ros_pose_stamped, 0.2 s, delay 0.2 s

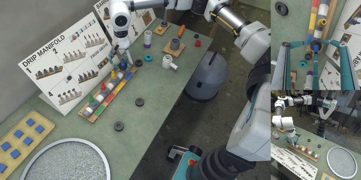R 621 -140 78, 0 0 -100, 95 -33 0, 48, tips 0 -31 200, 26 15 200, -27 15 200. Base. Camera 223 403 827, 29 -49 -82, -85 -52 1
pose: {position: {x: 0.6209, y: -0.1397, z: 0.0785}, orientation: {x: -0.814, y: -0.580, z: 0.001, w: 0.000}}
gripper: {position: 0.0482}
thumb: {thumb_x: 0.0000, thumb_y: -0.0309, thumb_z: 0.1997}
index: {index_x: 0.0260, index_y: 0.0151, index_z: 0.1996}
middle: {middle_x: -0.0265, middle_y: 0.0151, middle_z: 0.1998}
base: {forward: 0.0000, left: 0.0000, turn_left: 0.000}

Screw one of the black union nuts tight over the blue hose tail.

pose: {position: {x: 0.6212, y: -0.1399, z: 0.0782}, orientation: {x: -0.825, y: -0.565, z: 0.001, w: 0.001}}
gripper: {position: 0.0366}
thumb: {thumb_x: 0.0000, thumb_y: -0.0259, thumb_z: 0.1997}
index: {index_x: 0.0210, index_y: 0.0121, index_z: 0.1996}
middle: {middle_x: -0.0215, middle_y: 0.0121, middle_z: 0.1998}
base: {forward: 0.0001, left: 0.0001, turn_left: 0.000}
